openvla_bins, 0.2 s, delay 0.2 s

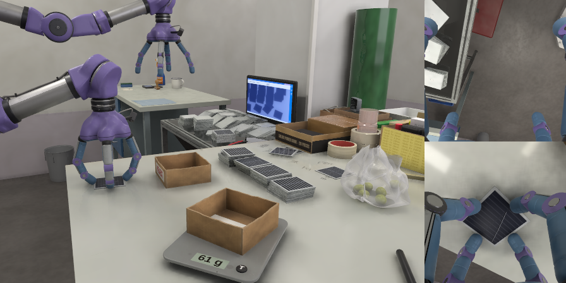R -276 93 967, 1 97 26, 29 25 -92, 64, tips 0 -41 179, 42 0 179, 0 43 179, -44 0 179. L -192 -292 1460, 0 96 26, -2 26 -96, 195, tips 0 110 179, 110 0 179, 0 -110 179, -110 0 179. Camera 361, 0 -96 -26

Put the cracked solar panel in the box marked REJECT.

128 124 127 128 128 128 58 128 129 126 126 128 126 128 127 126 128 128 126 128 128 128 128 128 128 255 128 128 128 128 128 128 128 128 128 128 128 128
